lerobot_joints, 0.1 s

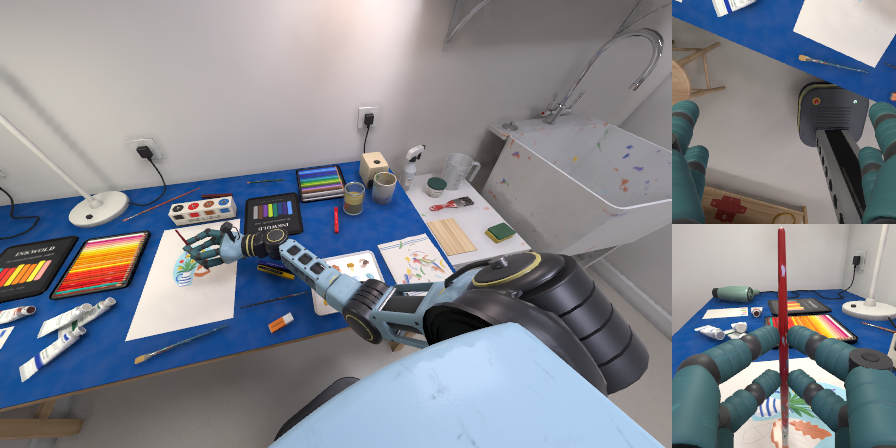R joints 25 -7 -13 60 93 -45 -6, 612 75 119, 50 87 0, 87 -50 0, 3, tips 19 -10 131, 19 10 131, -19 10 131, -19 -10 131. L joints 120 57 -90 87 106 -115 123, 465 329 404, 0 0 -100, 0 -100 0, 112, tips 19 66 131, 19 -66 131, -19 -66 131, -19 66 131. Torso joints 655. Base. Head -34 49. Camera 118 -42 613, 54 -37 -75, -56 -83 0
{"right_j1.pos": 25.0, "right_j2.pos": -7.3, "right_j3.pos": -12.9, "right_j4.pos": 59.9, "right_j5.pos": 93.1, "right_j6.pos": -45.3, "right_j7.pos": -6.0, "right_grip.pos": 3, "right_thumb_x.pos": 18.6, "right_thumb_y.pos": -10.0, "right_thumb_z.pos": 130.7, "right_index_x.pos": 18.6, "right_index_y.pos": 9.5, "right_index_z.pos": 130.6, "right_middle_x.pos": -18.6, "right_middle_y.pos": 9.8, "right_middle_z.pos": 131.1, "right_ring_x.pos": -18.6, "right_ring_y.pos": -9.9, "right_ring_z.pos": 131.0, "left_j1.pos": 119.6, "left_j2.pos": 57.3, "left_j3.pos": -90.1, "left_j4.pos": 86.6, "left_j5.pos": 105.5, "left_j6.pos": -115.4, "left_j7.pos": 122.8, "left_grip.pos": 100, "left_thumb_x.pos": 18.6, "left_thumb_y.pos": 66.1, "left_thumb_z.pos": 131.1, "left_index_x.pos": 18.6, "left_index_y.pos": -66.1, "left_index_z.pos": 131.0, "left_middle_x.pos": -18.6, "left_middle_y.pos": -66.1, "left_middle_z.pos": 131.0, "left_ring_x.pos": -18.6, "left_ring_y.pos": 66.1, "left_ring_z.pos": 131.1, "t1.pos": 655.4, "forward.pos": 0.0, "left.pos": 0.0, "turn_left.pos": 0.0, "pan.pos": -34.3, "tilt.pos": 48.8}

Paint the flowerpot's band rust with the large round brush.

{"right_j1.pos": 24.9, "right_j2.pos": -7.6, "right_j3.pos": -13.0, "right_j4.pos": 59.9, "right_j5.pos": 93.1, "right_j6.pos": -45.1, "right_j7.pos": -6.2, "right_grip.pos": 0, "right_thumb_x.pos": 18.6, "right_thumb_y.pos": -8.2, "right_thumb_z.pos": 130.1, "right_index_x.pos": 18.6, "right_index_y.pos": 5.4, "right_index_z.pos": 129.0, "right_middle_x.pos": -18.6, "right_middle_y.pos": 5.9, "right_middle_z.pos": 129.6, "right_ring_x.pos": -18.6, "right_ring_y.pos": -5.7, "right_ring_z.pos": 129.1, "left_j1.pos": 119.6, "left_j2.pos": 57.3, "left_j3.pos": -90.1, "left_j4.pos": 86.6, "left_j5.pos": 105.5, "left_j6.pos": -115.4, "left_j7.pos": 122.8, "left_grip.pos": 100, "left_thumb_x.pos": 18.6, "left_thumb_y.pos": 66.1, "left_thumb_z.pos": 131.1, "left_index_x.pos": 18.6, "left_index_y.pos": -66.1, "left_index_z.pos": 131.0, "left_middle_x.pos": -18.6, "left_middle_y.pos": -66.1, "left_middle_z.pos": 131.0, "left_ring_x.pos": -18.6, "left_ring_y.pos": 66.1, "left_ring_z.pos": 131.1, "t1.pos": 655.4, "forward.pos": 0.0, "left.pos": 0.0, "turn_left.pos": 0.0, "pan.pos": -34.3, "tilt.pos": 48.8}
